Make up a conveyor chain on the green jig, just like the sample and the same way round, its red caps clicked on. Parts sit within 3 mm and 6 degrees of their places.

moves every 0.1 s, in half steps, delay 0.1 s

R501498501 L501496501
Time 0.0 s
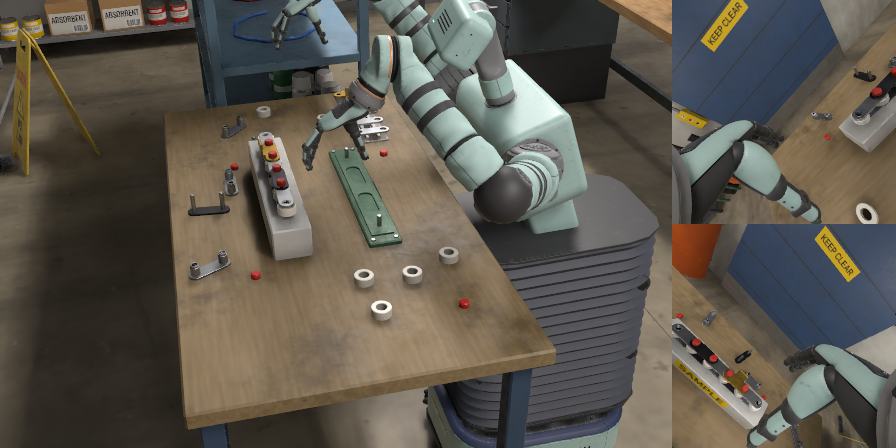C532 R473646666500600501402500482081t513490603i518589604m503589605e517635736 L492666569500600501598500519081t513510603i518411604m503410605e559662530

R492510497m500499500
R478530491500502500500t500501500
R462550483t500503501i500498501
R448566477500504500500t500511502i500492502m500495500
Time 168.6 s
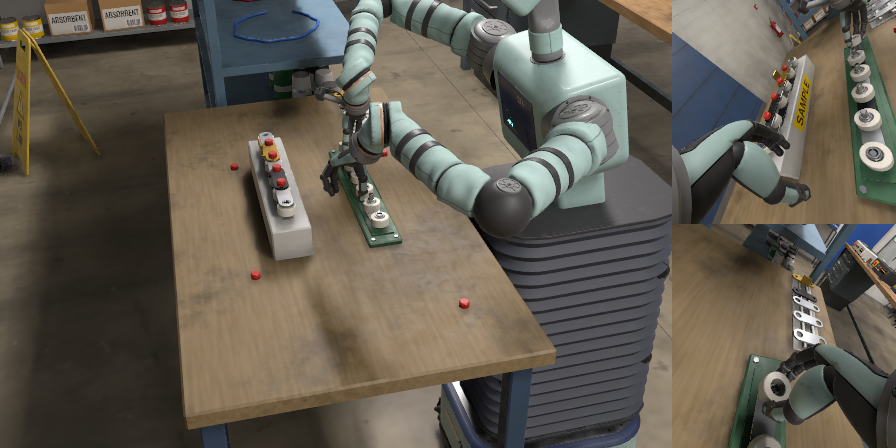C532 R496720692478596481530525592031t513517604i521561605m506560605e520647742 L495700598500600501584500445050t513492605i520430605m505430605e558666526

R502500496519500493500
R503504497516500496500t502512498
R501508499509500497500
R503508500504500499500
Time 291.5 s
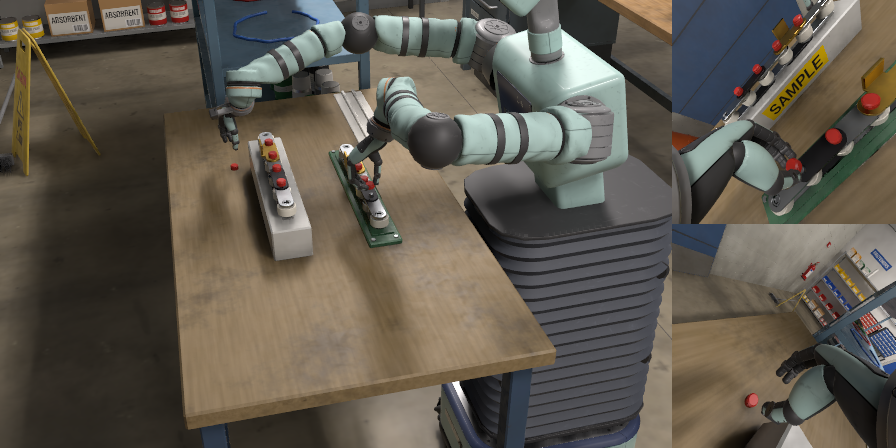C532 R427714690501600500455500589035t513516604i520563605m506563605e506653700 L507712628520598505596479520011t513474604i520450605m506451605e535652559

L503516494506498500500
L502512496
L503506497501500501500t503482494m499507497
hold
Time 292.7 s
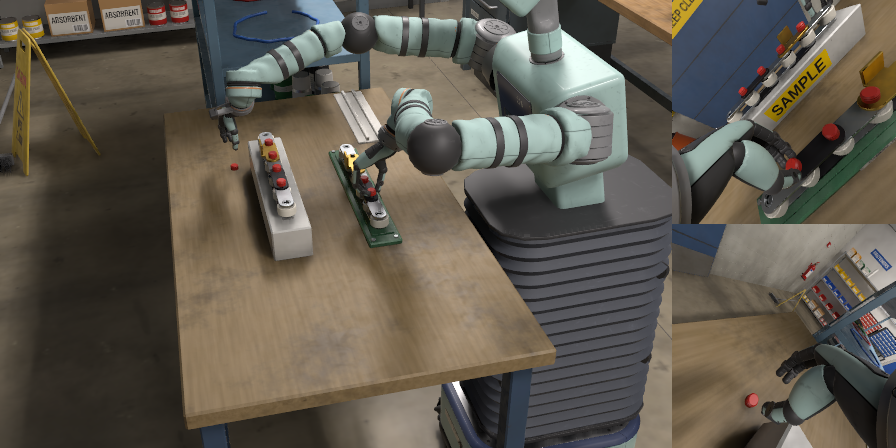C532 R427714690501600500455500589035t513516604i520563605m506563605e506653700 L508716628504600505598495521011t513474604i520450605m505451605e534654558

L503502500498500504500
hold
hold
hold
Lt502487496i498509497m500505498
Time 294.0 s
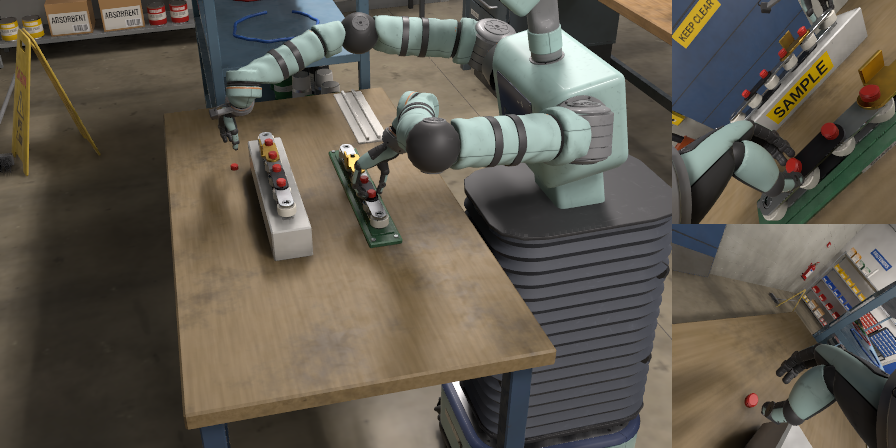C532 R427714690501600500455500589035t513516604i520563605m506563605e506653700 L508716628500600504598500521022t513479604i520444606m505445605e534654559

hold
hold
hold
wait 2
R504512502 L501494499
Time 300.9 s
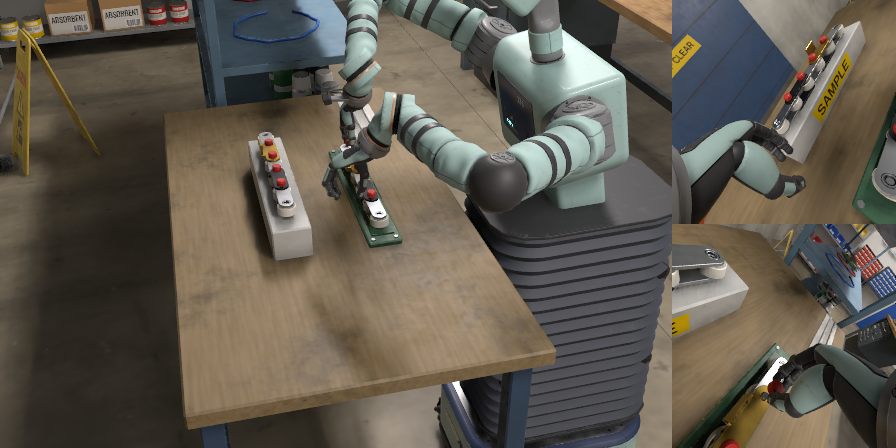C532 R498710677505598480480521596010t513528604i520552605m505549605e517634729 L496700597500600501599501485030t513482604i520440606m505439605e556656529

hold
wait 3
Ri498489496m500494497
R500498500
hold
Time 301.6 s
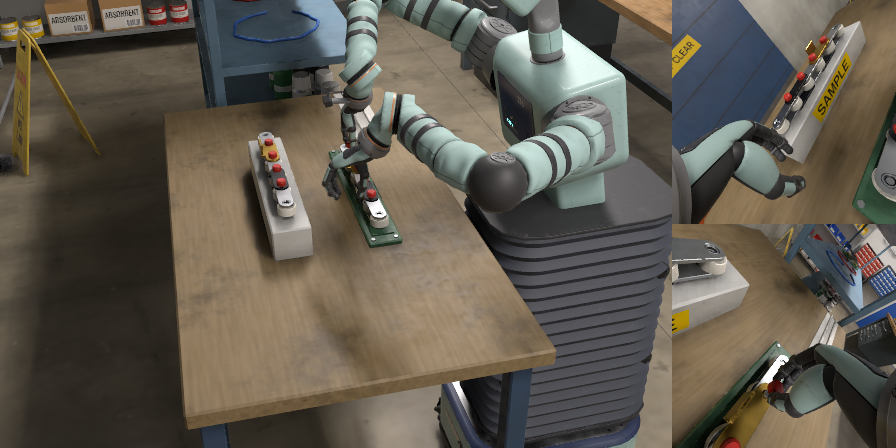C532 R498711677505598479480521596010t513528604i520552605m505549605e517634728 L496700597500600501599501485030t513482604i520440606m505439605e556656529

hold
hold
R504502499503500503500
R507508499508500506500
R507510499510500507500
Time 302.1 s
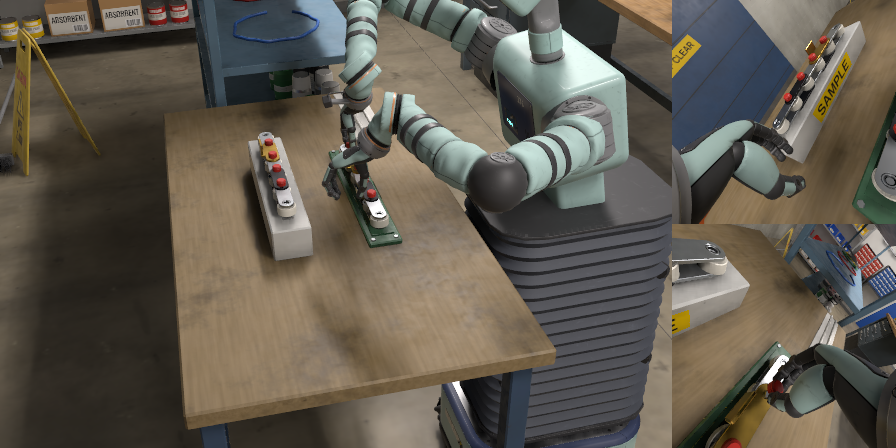C532 R498712677504598480480520596010t513528604i520552605m506549605e516635728 L496700597500600501599501485030t513482604i520440606m505439605e556656529

R506508497508500506500
R504506499
R503504500
R503502500
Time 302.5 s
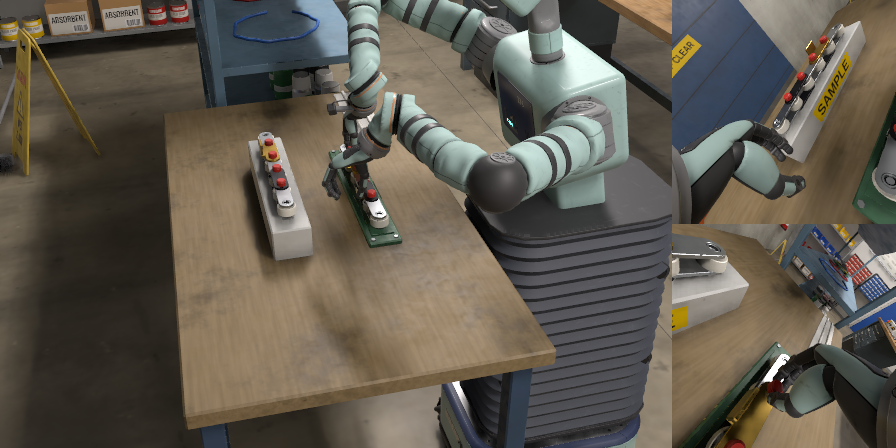C532 R498714676500599486480514597010t513528604i520552605m506549605e515635724 L496700597500600501599501485030t513482604i520440606m505439605e556656529

R501502499
R503500497
R503498494501500501500
R503500494511500503500
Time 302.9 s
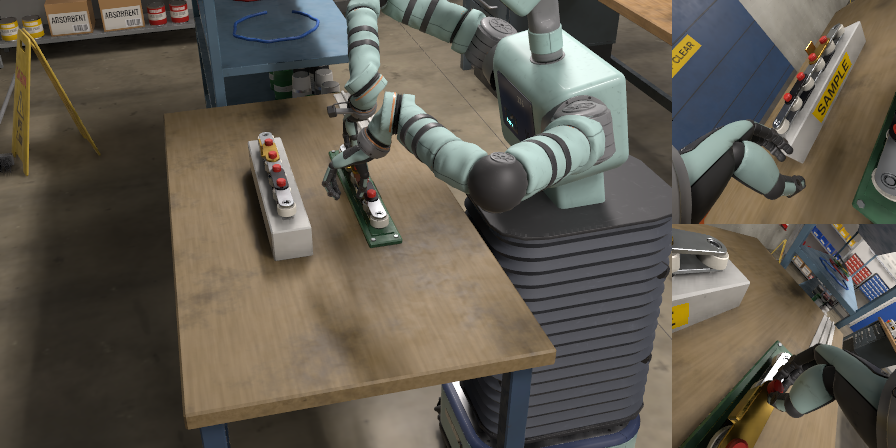C532 R499715676501599486480514597010t513528604i520552605m506549605e514636723 L496700597499600501599501485030t513482604i520440606m505439605e556656529

R503500494523500503500
R500500494527500505500
R502502496524500505500
R503502497514500503500
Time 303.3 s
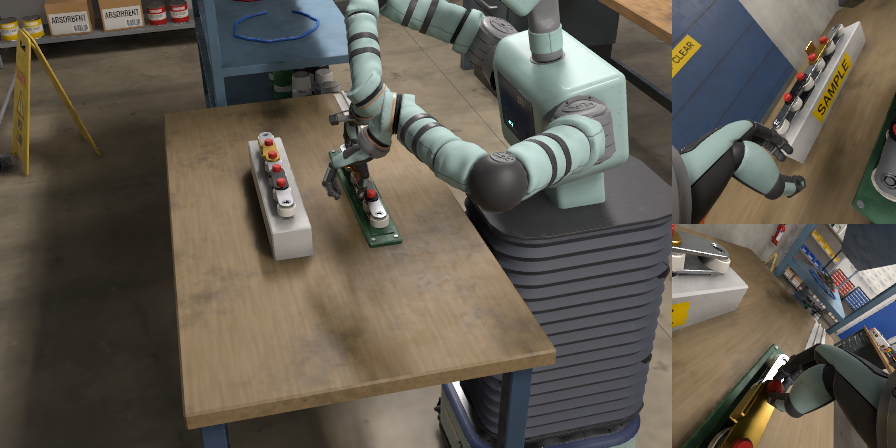C532 R499715676498600500480500598010t513528604i520552605m506549605e512634714 L496700597500600501599501485030t513482604i520440606m505439605e556656529

R503504500
R501502501501500501500
hold
hold
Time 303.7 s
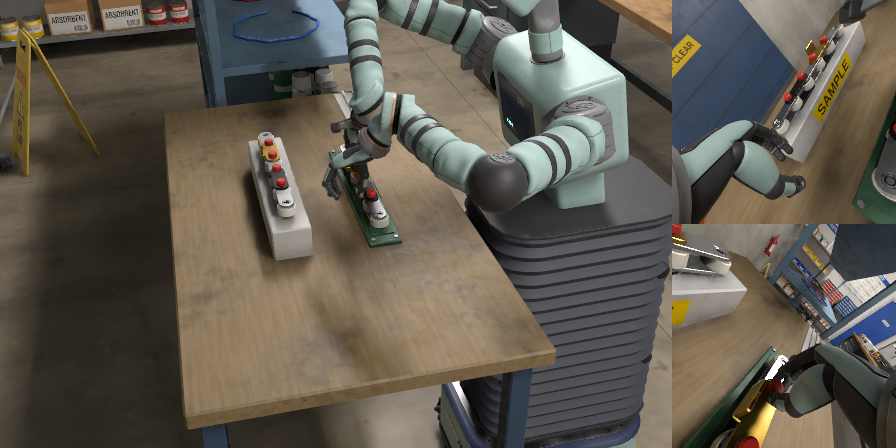C532 R499716675496600506480493598010t513528604i520552605m506549605e512634709 L496700597499600501599501485030t513482604i520440606m505439605e556656529

Rt501509497i499494498m500497499
Rt500499500i500499500m500499500
Ri500501500m500501500
Rt500498500i500501500m500501500
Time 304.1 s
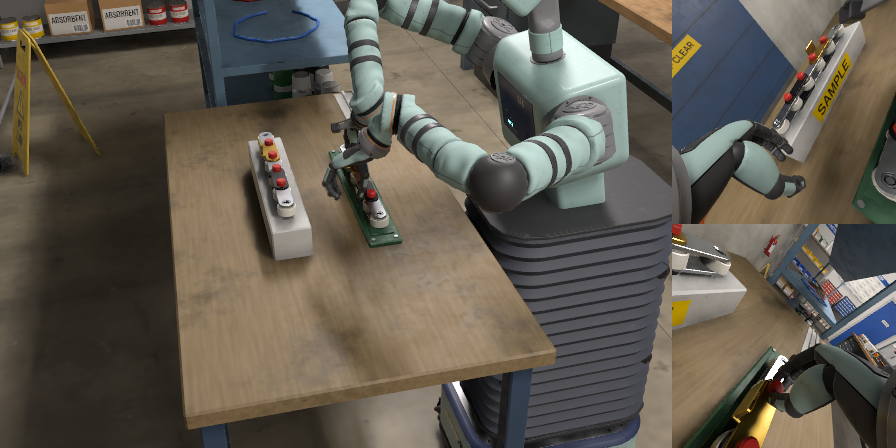C532 R499716675496600506480493598011t512528604i520553605m506550605e512634709 L496700597499600501599501485030t513482604i520440606m505439605e556656529

Rt500498500i500502500m500502500
Rt500497500i500503499m500503499
Rt500490501i500509500m500511500
Rt500487501m500512500
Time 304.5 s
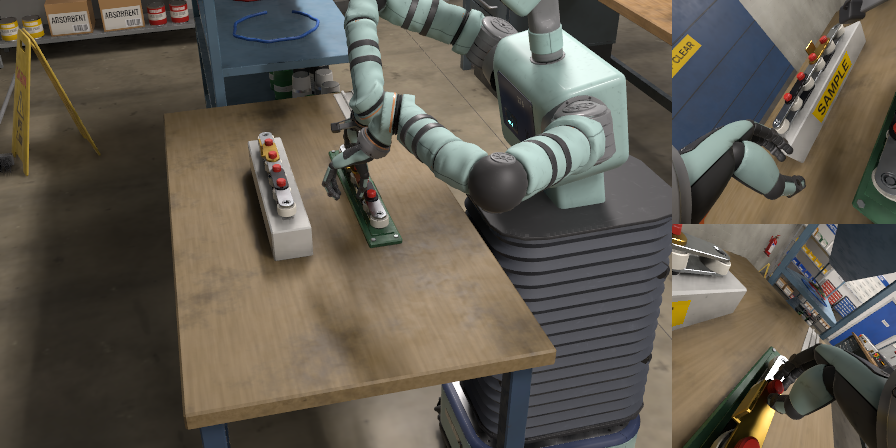C532 R499716675496600506480493598015t512526604i520555605m506552605e512634709 L496700597500600501599501485030t513482604i520440606m505439605e556656529

Rt500485500i500505500m500508500
Rt500487500i500501500m500503500
Rt500490500
hold
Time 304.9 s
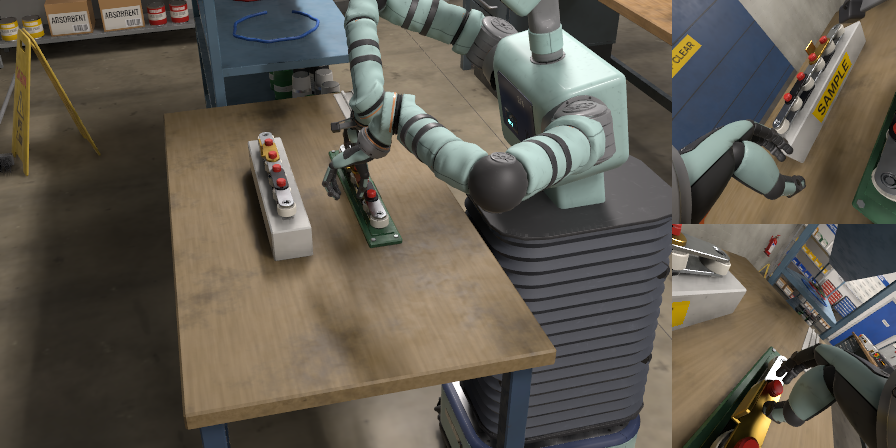C532 R499716675496600506480493598035t513515604i520562605m506563605e512634710 L496700597499600501599501485030t513482604i520440606m505439605e556656529

Rt500495501
Rt500496501
Rt500497501
Rt500498501
hold
R503498500t500499501
R501496501
R501486501t499500500
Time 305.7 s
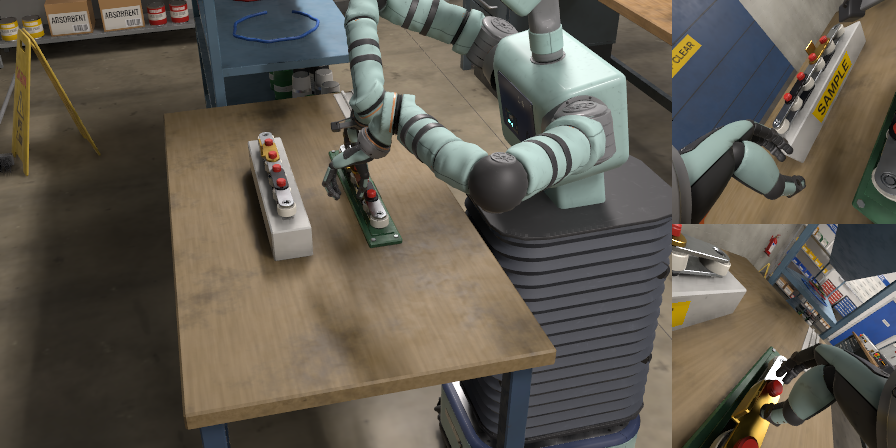C532 R499716675496600506480493598037t513513605i520562605m506563605e512634710 L496700597499600501599501485030t513482604i520440606m505439605e556656529

R503474500t500501500
R503468500t500503499
R503466500
R501474501499498499500t500506499i500495500m500495500
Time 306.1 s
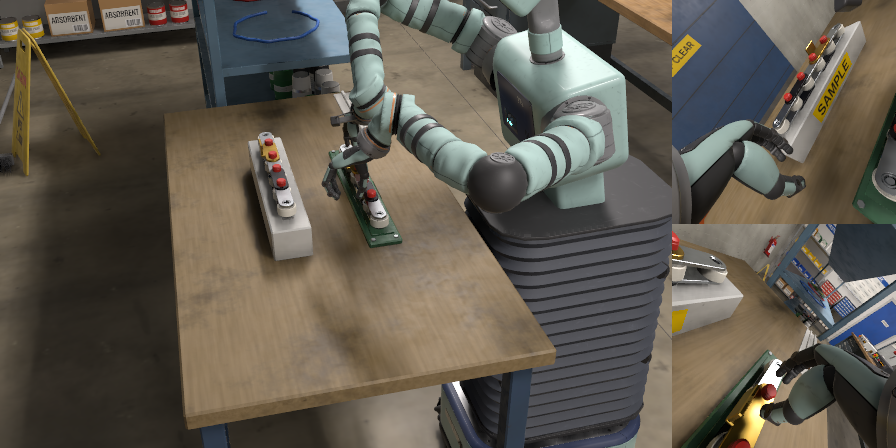C532 R499712675496600506480493598036t513514605i520562605m506563605e513631710 L496700597500600501599501485030t513482604i520440606m505439605e556656529

R501490501499492499500t500505500
R500500503497484497500i500495500m500495500
R498504504496476496500t500504500i500495500m500495500
R500506503496472496500t500504500i500495500m500495500
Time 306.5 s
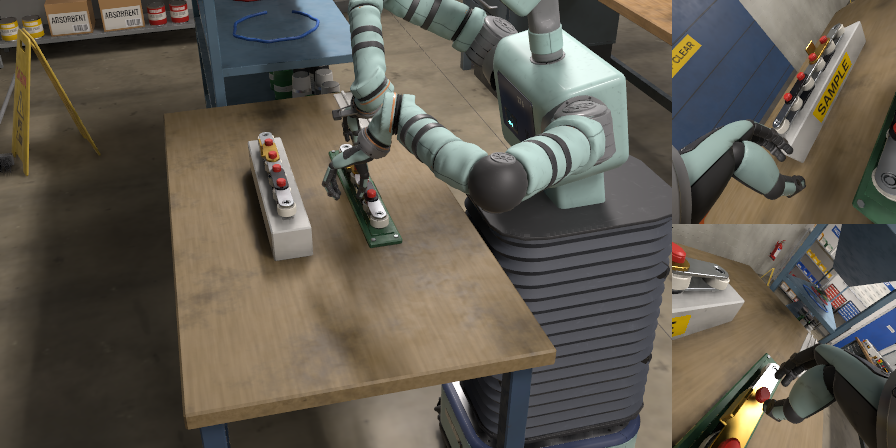C532 R498709675497600505473495596026t513519604i520558605m506558605e515629712 L496700597500600501599501485030t513482604i520440606m505439605e556656529

R499506501494472497500t500504500i500495500m500495500
R499506501494474497500t500504500i500495500m500495500
R500504500497478497500t500504500i500495500m500495500
R501506501497484497500t500504500i500495500m500495500
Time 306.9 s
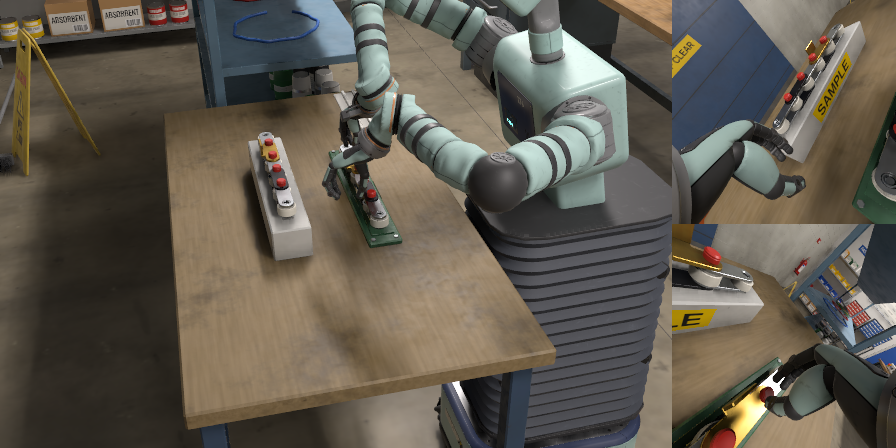C532 R498711675499600501454499589016t513523604i520552605m506552605e516629716 L496700597499600501599501485030t513482604i520440606m505439605e556656529

R500512500t500505500i500494500m500495500
R501516499t499505500i500494500m500495500
R503516500t499505500i500494500m500495500
R503518500t500505500m500496501
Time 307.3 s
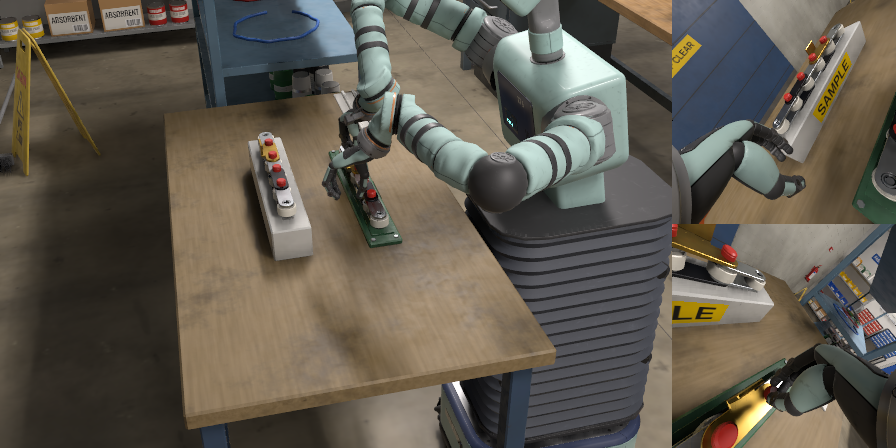C532 R498714675501600500448500585004t513529605i520545606m506545604e515630717 L496700597499600501599501485030t513482604i520440606m505439605e556656529

R503522500t500505500
R503522500t500506500
R503522500t501507498i498496499m500501502
Rt502520492i496490496m499496498
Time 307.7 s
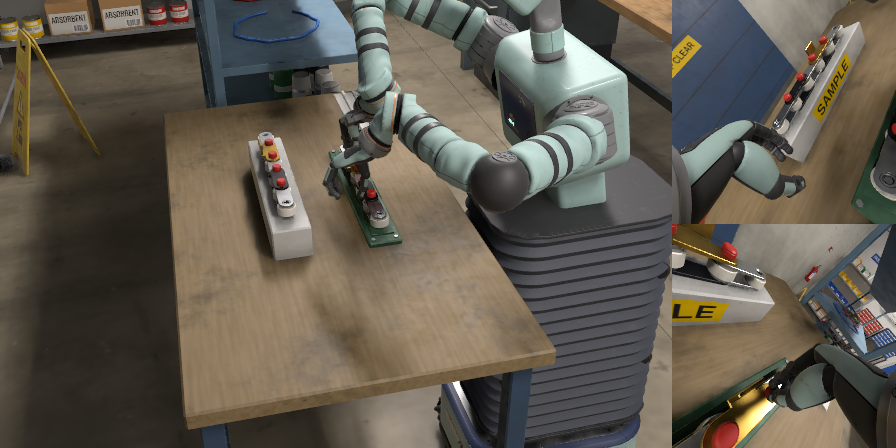C532 R498714675500600500448500585000t513532605i521543606m505540603e515630717 L496700597499600501599501485030t513482604i520440606m505439605e556656529

Rt504530484i495484493m499490495
R501520504501500499500t505532481i493480490m499489494
hold
Rt505531482
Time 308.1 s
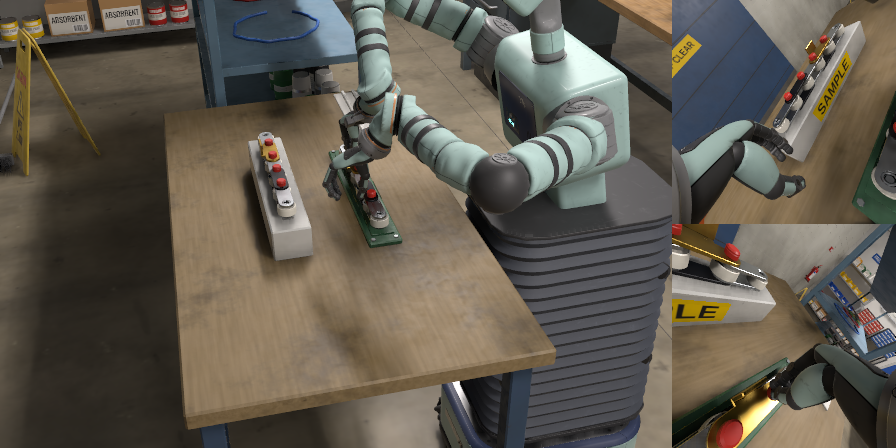C532 R498714674500600500447500585000t512535604i520543606m504538602e514631716 L496700597499600502599501485030t513482604i520440606m505439605e556656529

R500506508t505528484i494487493
R498486510
R500468494
R508458465t504526485i496492495m499492495
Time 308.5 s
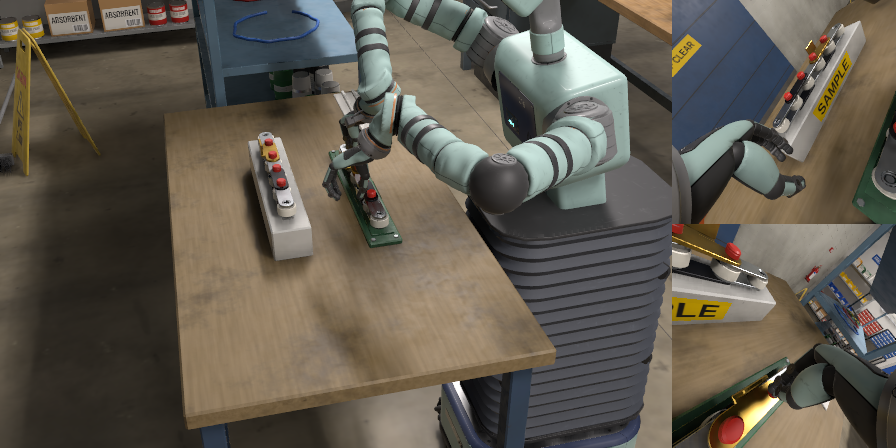C532 R498714675501600500447500585000t512538603i519536603m504538602e515630717 L496700597500600502599501485030t513482604i520440606m505439605e555656529

R514466442t504525486m499492496
R516490438
R513510449t504528483i496490494m498490494
R508518468m498490494e484524468
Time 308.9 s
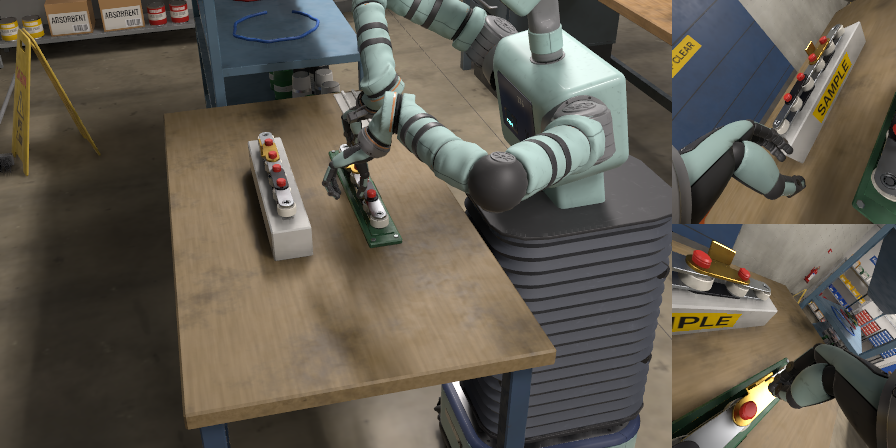C532 R500708665501600500448500585000t513538603i520537604m505539602e515627708 L496700597499600501599501485030t513482604i520440606m505439605e556656529

R506518483
R504518496i496489494
R506518500
R504516502
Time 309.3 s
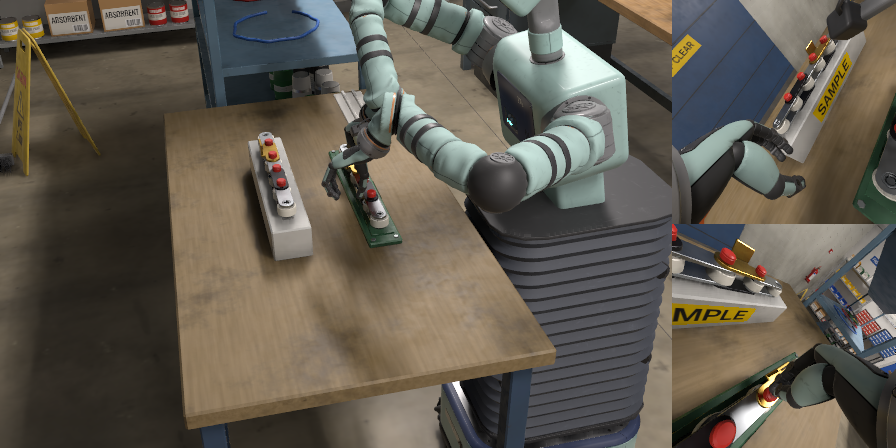C532 R501713660501600500448500585000t512539603i519537603m505539602e512631702 L496700597500600501599501485030t513482604i520440606m505439605e556656529

R503516503
R501520504
R501522504
hold
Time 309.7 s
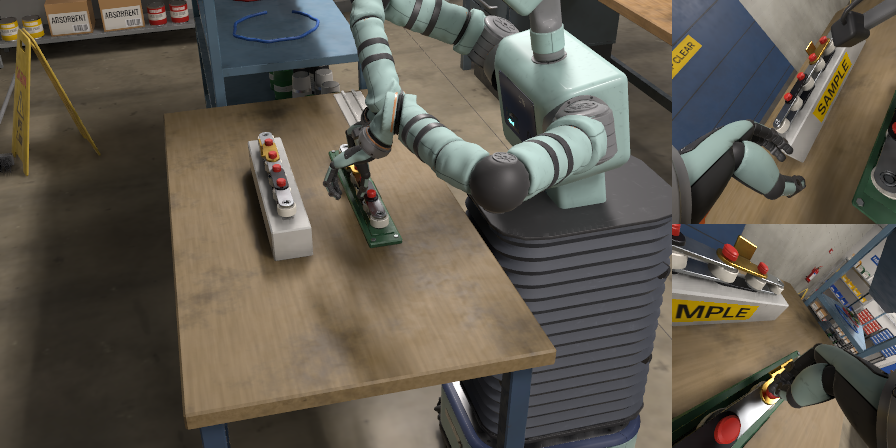C532 R501714659500600500448500585000t512539603i519537603m505540602e512632702 L497700597499600502599501485030t513482604i520440606m505439605e556656529

hold
Rt504526484
hold
R501514507
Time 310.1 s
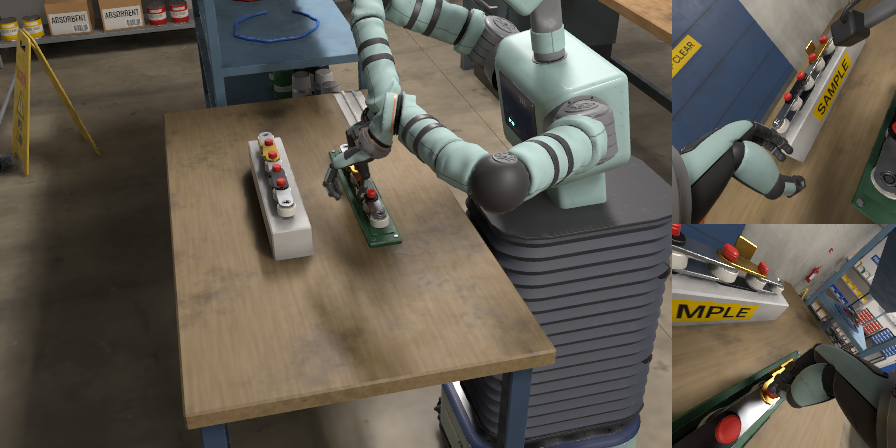C532 R501714659500600500448500585000t513540603i519537603m505540602e512632702 L496700597499600502599501485030t513482604i520440606m505439605e556656529

R500502506
R500492506
R501488507
R505488506
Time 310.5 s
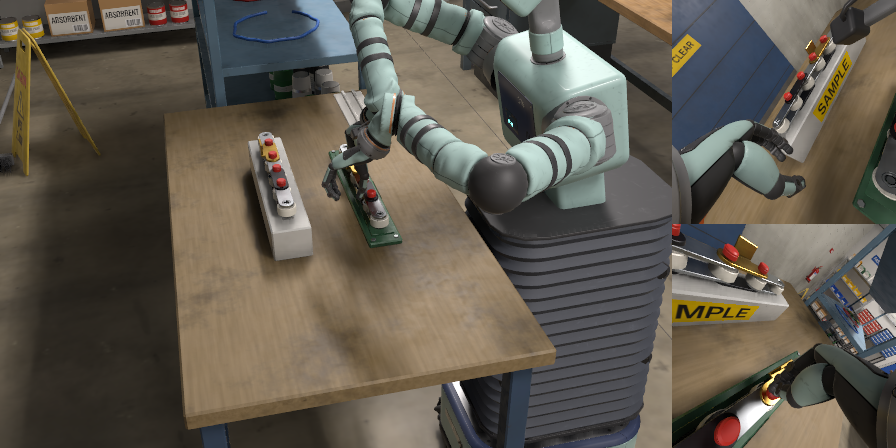C532 R501713659501600500448500585000t512539603i519537603m505540602e512632702 L496700597500600502599501485030t513482604i520440606m505439605e556656529

hold
hold
hold
hold
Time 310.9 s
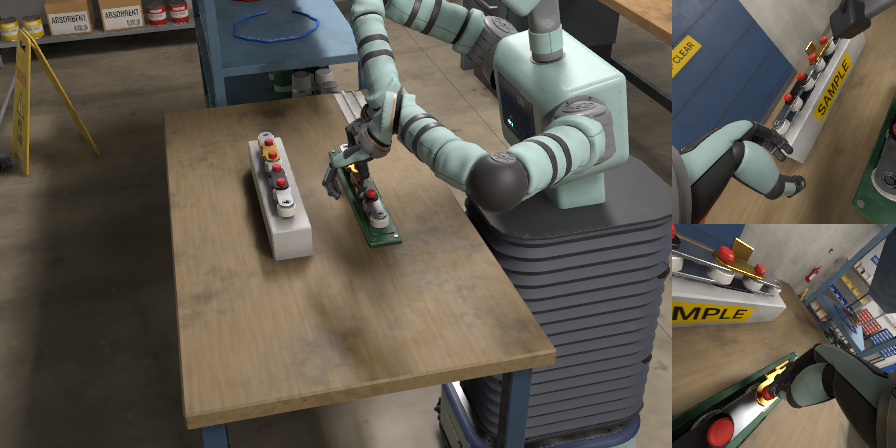C532 R501712660501600500448500585000t512539603i519537603m505540602e513631703 L496700597499600501599501485030t513482604i520440606m505439605e556656529

hold
R500500506
R498502507
R500506506
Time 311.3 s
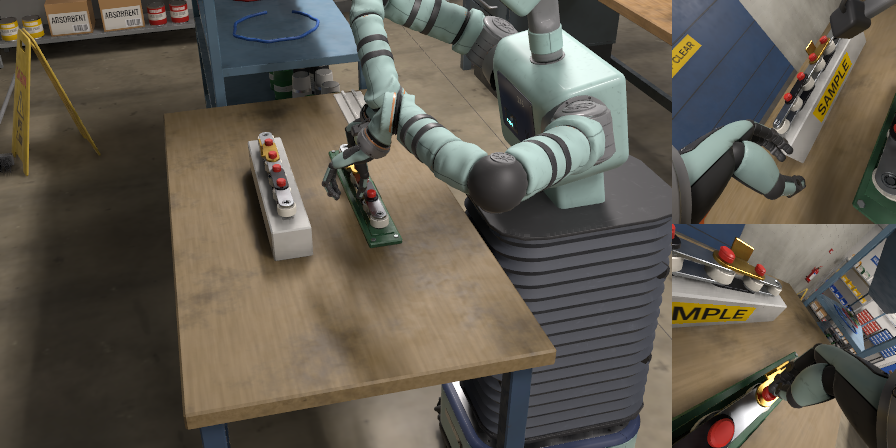C532 R501712660501600500448500585000t512539603i519537603m505540602e513631703 L496700597499600501599501485030t513482604i520440606m505439605e556656529

R503510503
R503512503
R501514504
R501518504
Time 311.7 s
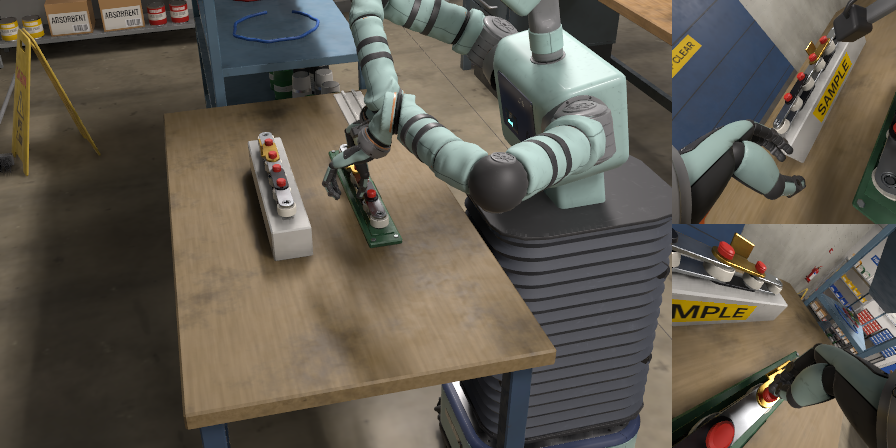C532 R501714661500600500448500585000t513539603i519537603m505540602e512632703 L496700597499600501599501485030t513482604i520440606m505439605e556656529

R501522504
R500524506
hold
hold
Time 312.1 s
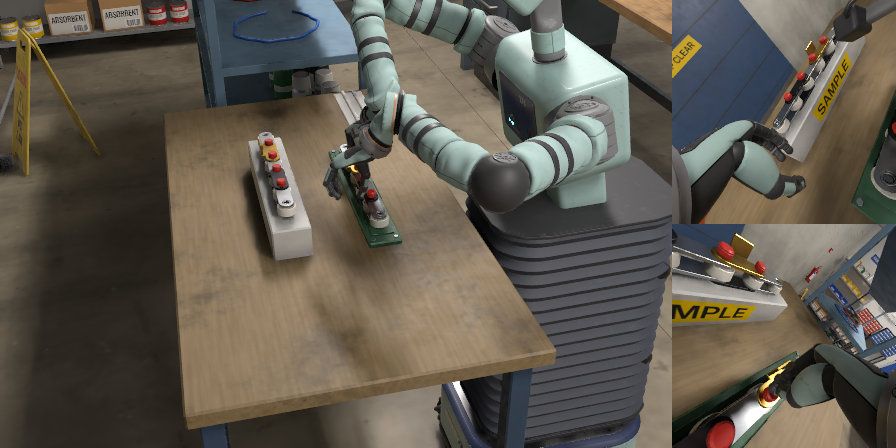C532 R501714661500600500448500585000t513540603i519537603m505540602e512632703 L497700597499600502599501485030t513482604i520440606m505439605e556656529

R501502504 L502494479
R501484499501496499500 L507490452
R506474472500484500500 L513488427
R514474445500474500500 L521486409
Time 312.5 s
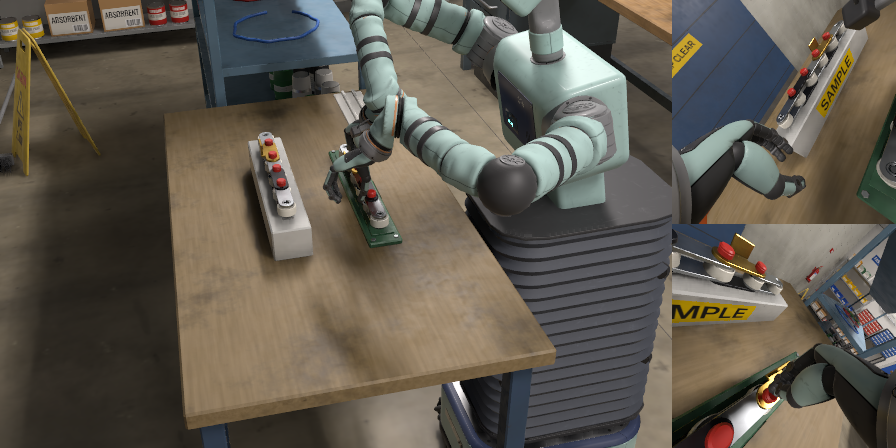C532 R500713660501600500447500585000t512539603i519537603m505540602e513631703 L497699592500600502599501485030t513482604i520440606m505439605e560656525

R515486437500472500500 L524486400
R510498441500474500500 L520490399
R505508459500482500500 L517494401
R503516477499488501500 L517496407
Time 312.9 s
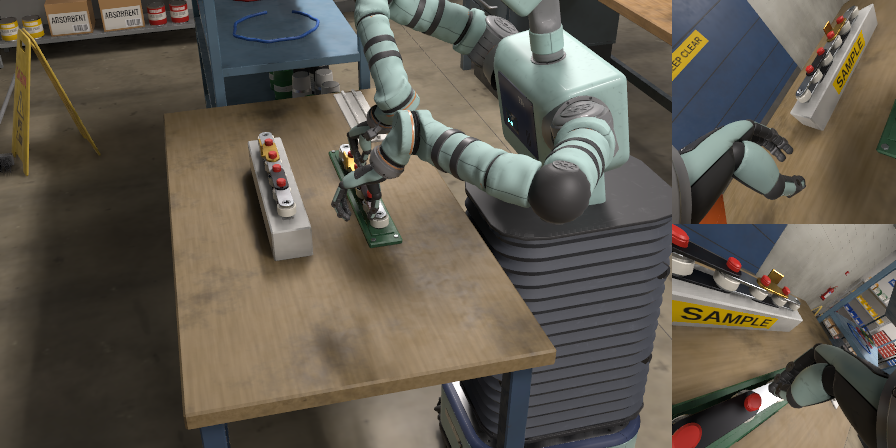C532 R503710648501600501431500573000t512539603i519537603m505540602e514629694 L501697570499600502599501485030t513482604i520440606m505439605e578654516

R503516492 L517500418
R501514501 L515504431
R501512504 L511510454
R501514504 L506512475
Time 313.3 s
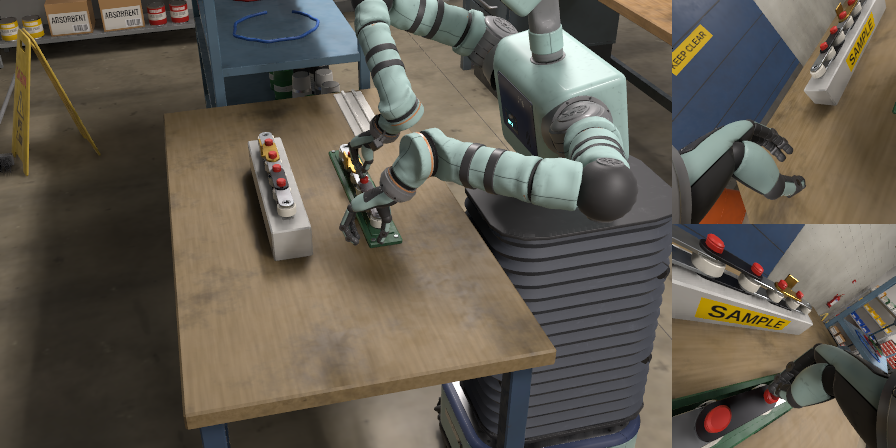C532 R503714644500600500427500569000t512539603i519537603m505540602e513631690 L505698552499600502599501485030t513482604i520440606m505439605e593651513

R500518506 L502508490
R500522506
hold
hold
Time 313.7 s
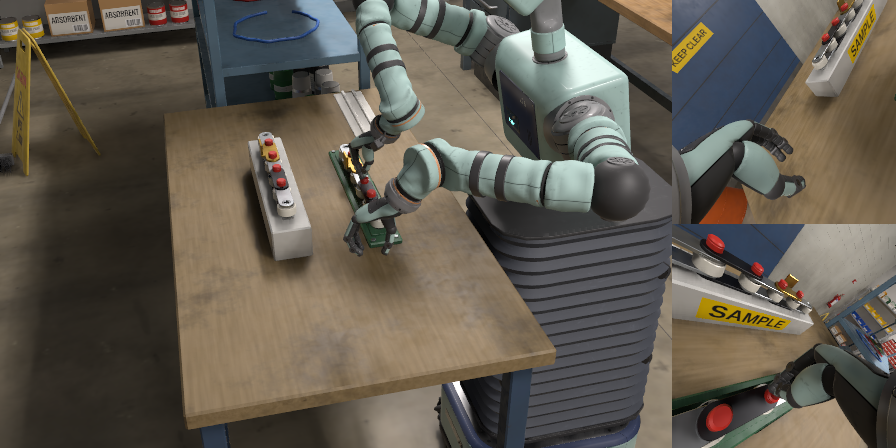C532 R503714644500600499427500569000t513540603i519537603m505540602e513631690 L506700548499600502599501485030t513482604i520440606m505439605e595651512

hold
R500522506
L496498504
L494500505
hold
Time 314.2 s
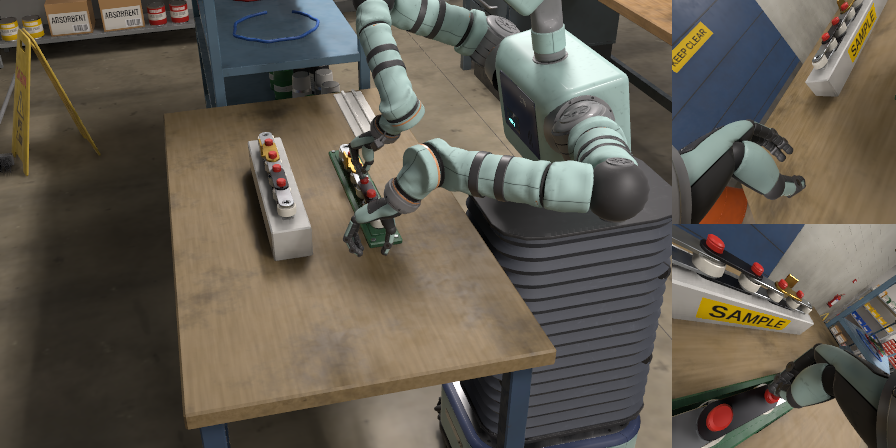C532 R503714644500600499427500569000t513540603i519537603m505540602e513632691 L506700548499600501599501485030t513482604i520440606m505439605e595651512

hold
hold
R500504506
R500486500503498497500
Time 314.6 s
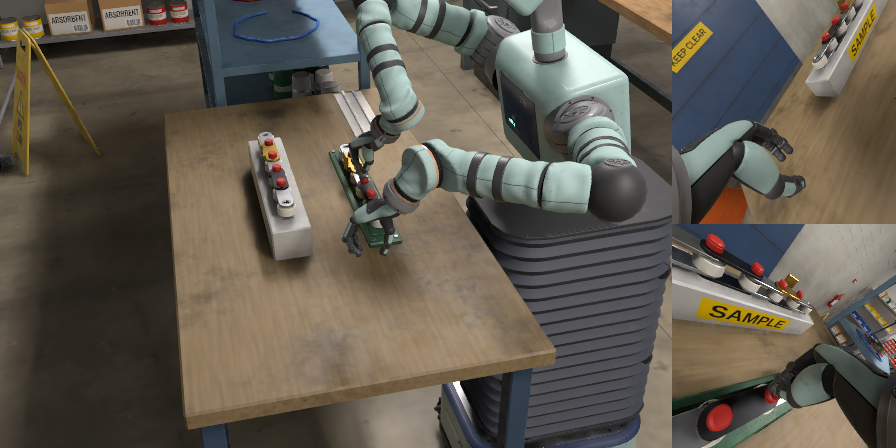C532 R503714644500600499427500569000t513539603i519537603m505540602e513632691 L505700548499600502599501485030t513482604i520440606m505439605e594652512

R504476475501492499500 L500494503
R510472447500484500500e508496462
R517482440500482500500
R519496447499484501500
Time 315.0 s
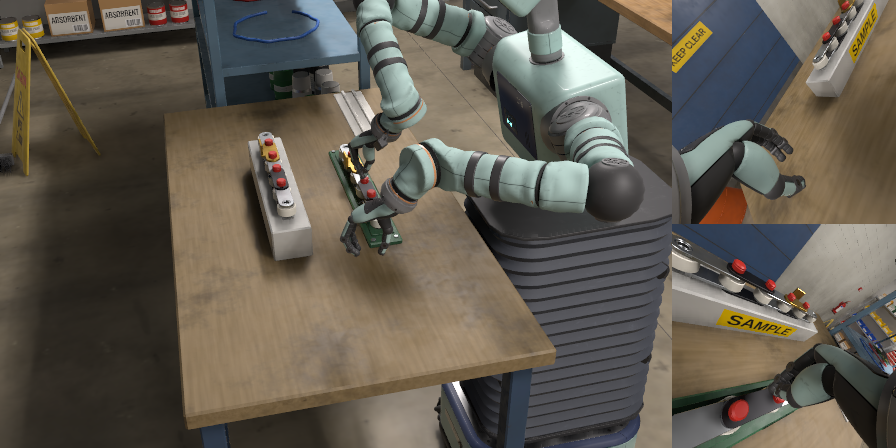C532 R504710636501600501422500563000t512539603i519537603m505540602e514630687 L505700548500600501599501485030t513482604i520440606m505439605e595651512

R512506464499488501500
R508514479500494500500
R504516493
R503514500
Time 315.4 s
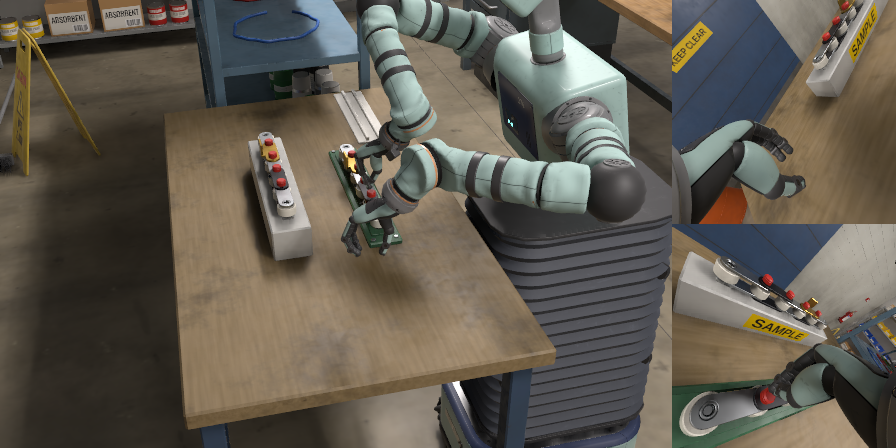C532 R507712629501600501418500557000t512539603i519537603m505540602e516631679 L505700548499600501599501485030t513482604i520440606m505439605e595651512

R501514504
R501514504
R501516507
R501520510
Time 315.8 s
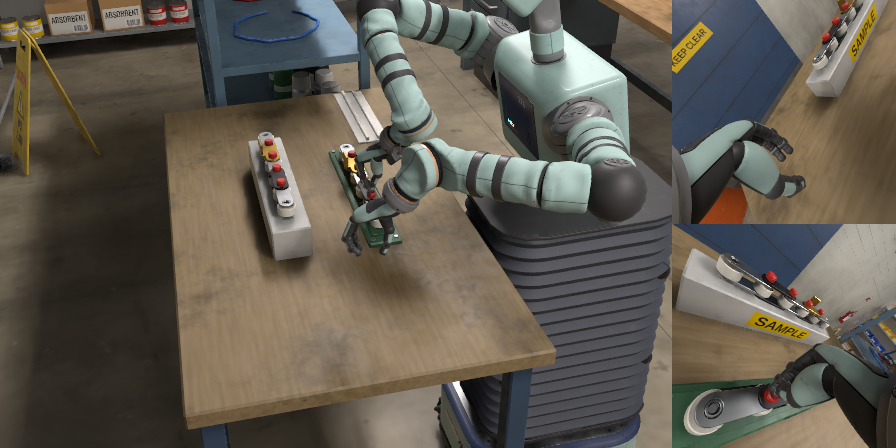C532 R507714628500600500418500557000t513539603i519537603m505540602e515633678 L505700548499600501599501485030t513482604i520440606m505439605e595651512

hold
R501520507501500499500
hold
hold
R501496507
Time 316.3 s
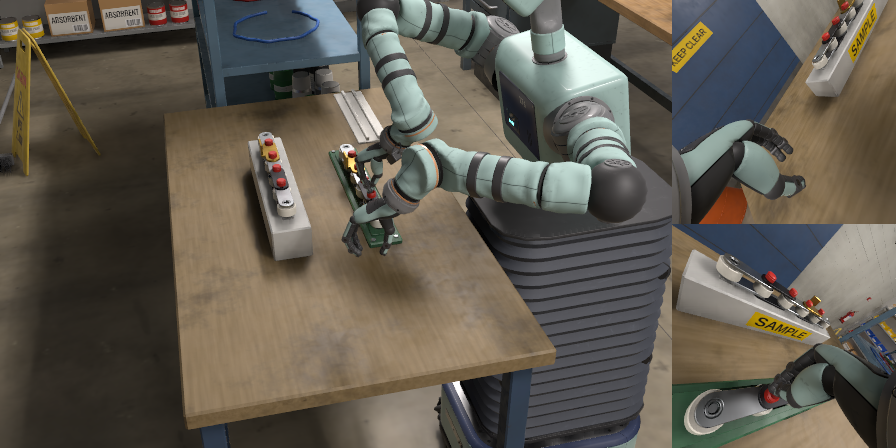C532 R507714628500600500418500557000t513539603i519537603m505540602e515633679 L505700548499600502599501485030t513482604i520440606m505439605e594652512

R498470510i496490495
R488440517t503519490i498495497m499494497
R478422526t501505498i500502500m500501501
R466416537t501489501i501513501m501511503
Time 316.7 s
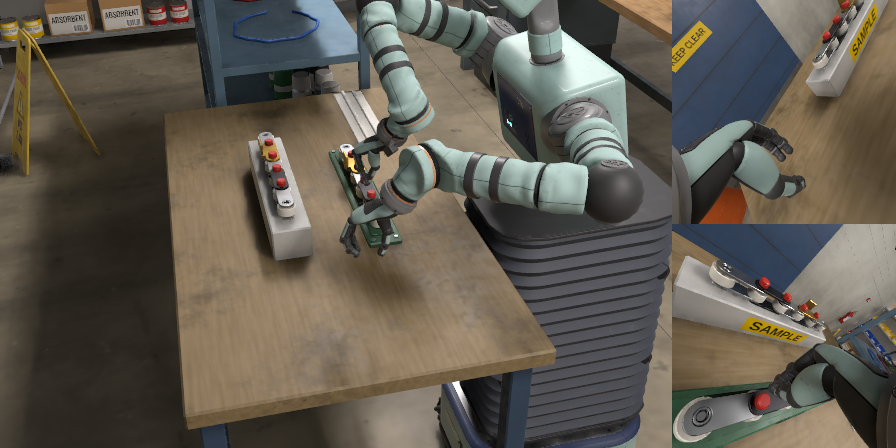C532 R505708630501600500418500557000t512539603i519537604m505540602e516628682 L504700548500600502599501485030t513482604i520440606m505439605e594652512

R454412541t501493502i501510502m501507503
R446412542t500487502i501510501m501510502
R446414545t500494501i499504501m500504501
R452424542t500491500i499508500m500508500
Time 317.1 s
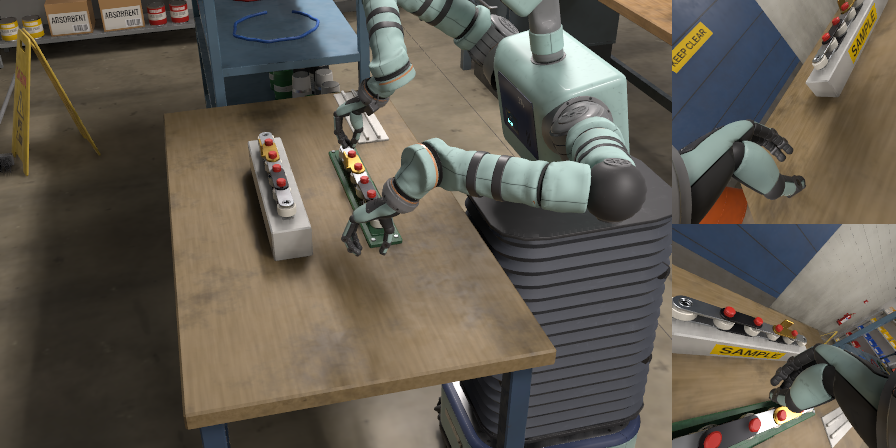C532 R495689638501600500418501557004t513532604i521548605m505548605e521618695 L505700548499600501599501485030t513482604i520440606m505439605e595651512

R461440540t500498500i499503500m500502500
R472466532t500493500i500507500m500506500
R482488519t500490500i500510500m500510500
R493498510t500485500i500514500m500514500
